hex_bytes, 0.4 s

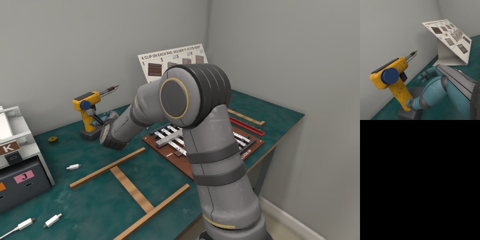R -282 368 596, -84 34 42, 45 0 90, 54, tips 13 9 105, 18 75 106, 3 77 105. Base. Camera 450, 1 52 85, 100 -2 0

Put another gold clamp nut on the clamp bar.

7F78009D080080080039F7FE79680080082E7FA800800800800800800
